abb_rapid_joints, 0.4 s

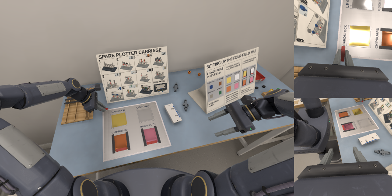R joints 14 7 -30 110 22 85 39, 294 -305 170, -1 73 -68, 100 0 -1, 65. L joints 27 33 20 97 -8 45 -87, 496 226 54, 11 -41 -91, -98 -17 -4, 12. Torso joints 515. Base. Head -3 50. Camera 49 -4 665, 64 -3 -77, -5 -100 0
T_ROB_R: MoveAbsJ [14.3,6.6,-30.1,109.9,22.0,85.0,39.5], vmax, fine, tool0;
T_ROB_R: g_MoveTo 64.7;
T_ROB_L: MoveAbsJ [27.1,33.5,19.9,97.4,-7.5,45.4,-87.4], vmax, fine, tool0;
T_ROB_L: g_MoveTo 12.1;
Set_torso [515.2];
Set_base [0.0,0.0,0.0];
Set_head [-3.1,49.9];

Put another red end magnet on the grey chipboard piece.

T_ROB_L: MoveAbsJ [19.6,26.0,20.1,117.5,-8.3,31.3,-77.5], vmax, fine, tool0;
T_ROB_L: g_MoveTo 9.1;
Set_base [0.1,0.1,0.0];
